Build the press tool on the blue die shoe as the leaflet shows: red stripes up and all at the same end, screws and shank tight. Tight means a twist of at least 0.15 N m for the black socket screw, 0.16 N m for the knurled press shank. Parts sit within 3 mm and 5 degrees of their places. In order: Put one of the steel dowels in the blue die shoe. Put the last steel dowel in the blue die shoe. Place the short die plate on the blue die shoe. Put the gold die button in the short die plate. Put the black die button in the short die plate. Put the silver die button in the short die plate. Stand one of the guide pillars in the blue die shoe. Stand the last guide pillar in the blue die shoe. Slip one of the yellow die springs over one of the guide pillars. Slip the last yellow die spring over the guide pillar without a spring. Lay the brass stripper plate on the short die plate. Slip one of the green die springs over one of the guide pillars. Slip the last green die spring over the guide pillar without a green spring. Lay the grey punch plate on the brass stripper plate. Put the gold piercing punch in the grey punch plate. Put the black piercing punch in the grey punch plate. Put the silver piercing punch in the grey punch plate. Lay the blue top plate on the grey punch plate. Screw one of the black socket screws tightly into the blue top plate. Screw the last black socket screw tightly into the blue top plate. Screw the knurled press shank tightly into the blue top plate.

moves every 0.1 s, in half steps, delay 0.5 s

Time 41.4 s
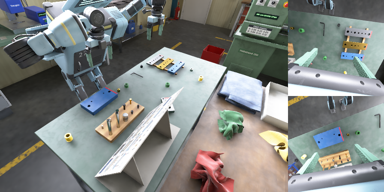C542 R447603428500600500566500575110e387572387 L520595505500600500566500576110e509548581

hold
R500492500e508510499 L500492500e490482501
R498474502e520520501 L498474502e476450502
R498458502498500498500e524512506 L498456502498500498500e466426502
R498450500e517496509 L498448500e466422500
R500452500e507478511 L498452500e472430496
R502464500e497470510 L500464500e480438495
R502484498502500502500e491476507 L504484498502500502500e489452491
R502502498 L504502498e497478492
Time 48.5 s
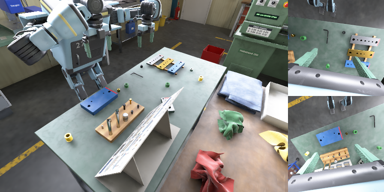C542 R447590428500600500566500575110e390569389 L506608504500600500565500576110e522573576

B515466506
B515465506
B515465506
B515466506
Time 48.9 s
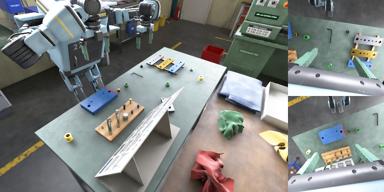C542 R445590421500600499565500576110e389569381 L503608497499600500565501576110e519573569

B514469506
B513472506
B511476505
B508481503
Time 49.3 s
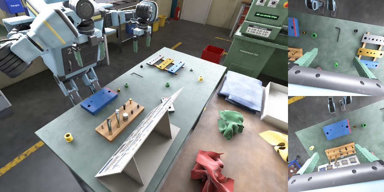C542 R442590406500600500564500577110e387569366 L499608483500600500563500577110e513573556

B506487502
B503493501
hold
hold
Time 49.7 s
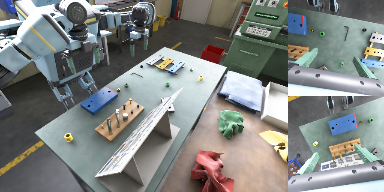C542 R440590391500600500562500578110e385569349 L495608469500600500562500579110e508573542

hold
L500500500
hold
hold
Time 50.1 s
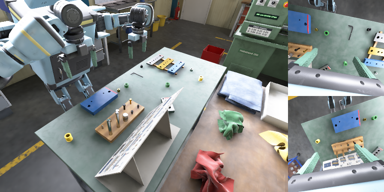C542 R439590386500600500562500579110e385569345 L494608465500600500561500579110e506573538

hold
R504506498500518500460e488482497 L501514512
R510512495500536500460e484464499 L504530524
R514518493500554500460e478450501 L506546534
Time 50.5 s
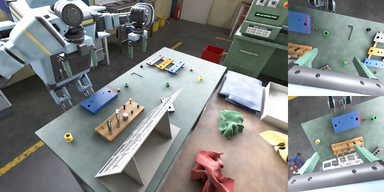C542 R439590387500600500562500579110e385569345 L494608465500600500561500579110e506573539

R516522493500566500460e478442505 L507556541
R519522491500572500460e484456505 L506562536
R519524491500574498460e500482506 L504562524
R521524489500574498472e502496502 L503552510
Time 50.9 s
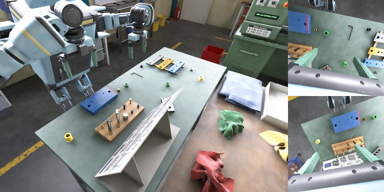C542 R439591387500600500566500575109e384568345 L494609466500600500561500579110e506574540

R521526489500572500500 L502538504
R519526491500574500500 L500520502
R520522493500574498500 L500504500
R521524491500574500500
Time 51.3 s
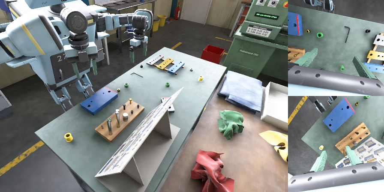C542 R443596385499600500595501531044e380557345 L495622474499600500561500579110e502580551

R521524489500574500500e510500505
R521524489500574500500e508498505
R519524491500574500500e508498505
R519526491500574500500
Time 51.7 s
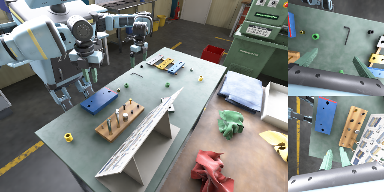C542 R447601383499600500598501482024e381557346 L496629475499600500561500579110e502582552

R519524491500574498500
R519524491500574498500
R518524493500574500500
R518524493500574500500
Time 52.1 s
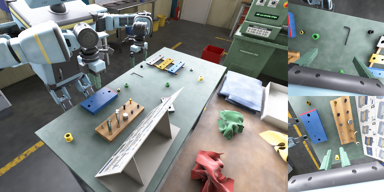C542 R452606382499600500574501433024e384557347 L495629475500600500561500579110e502582552

R519522491498572500500
R515520491498572500500
R512520495500572500500
R512534495500564500500
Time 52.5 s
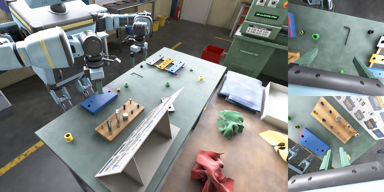C542 R456611380500600501527501404024e386558348 L495629475500600500561500579110e502582552

R513552493500552500500
R510578495500530500500
R510596497
R506596498
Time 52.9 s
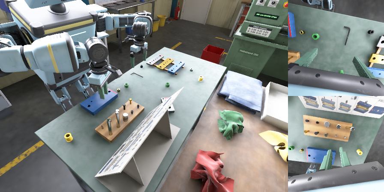C542 R460616378500600500472500404024e389559349 L495629475500600500561500579110e502582552

R502582498
R500562500
R500542500
R500520500
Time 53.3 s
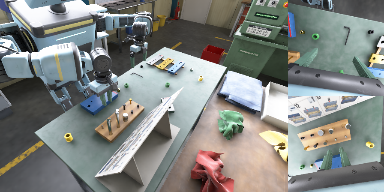C542 R463628377500600500438500421024e391564349 L495629475500600500561500579110e502582552

hold
hold
hold
R498510500
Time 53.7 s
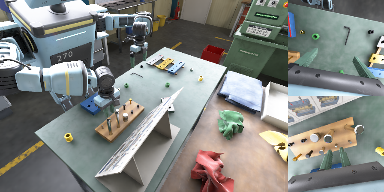C542 R464646376500600500438500421024e393574349 L495629475500600500561500579110e502582552

R496522500
R496530500
R498530500
R500524500
R500518500
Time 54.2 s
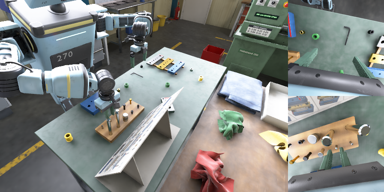C542 R464648377500600500438500421024e394575349 L495629475500600500561500579110e502582552

R502510500
hold
R500500500
hold
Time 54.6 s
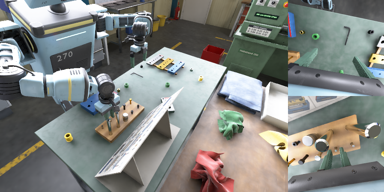C542 R463655376500600500438500421024e394579349 L495629475500600500561500579110e502582552

R500500500500500498476
hold
hold
hold
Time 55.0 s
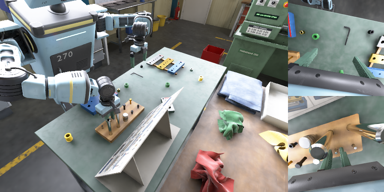C542 R463657376500600500438500421024e394579349 L495629475500600500561500579110e502582552

hold
hold
R500480500
R498462502
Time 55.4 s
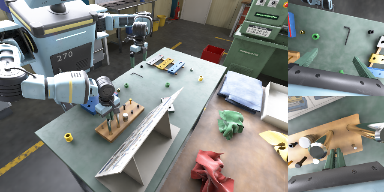C542 R463657376501600500438501421007e394579349 L495629475500600500561500579110e502582552

R493452520
R483456541e500468502
R473470570500498502500e506472506
R464490594500496502500e513484511
R461498604502496500500e519490513
R461496604502496500500
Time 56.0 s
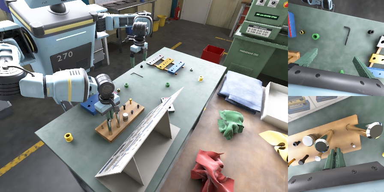C542 R463651377501600500438501421007e393576349 L495629475500600500561500579110e502582552

R461496604
R461498604500498500500
R461500600500496500500
R466500590502496500500
